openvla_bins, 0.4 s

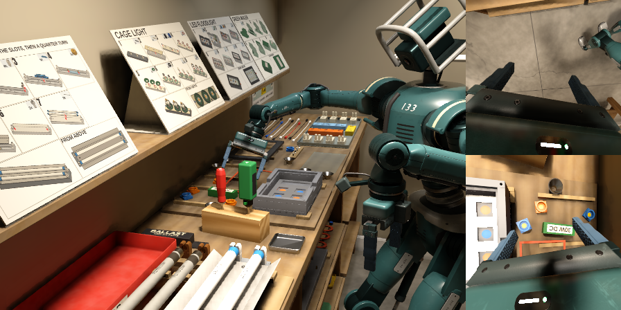R 27 53 1778, -33 93 -14, -95 -32 4, 110. L 298 194 1044, 3 96 29, 62 -24 74, 110. Base. Camera 675, -2 -96 -29

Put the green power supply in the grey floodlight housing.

87 154 158 83 185 100 255 128 128 128 128 128 128 255 128 128 128
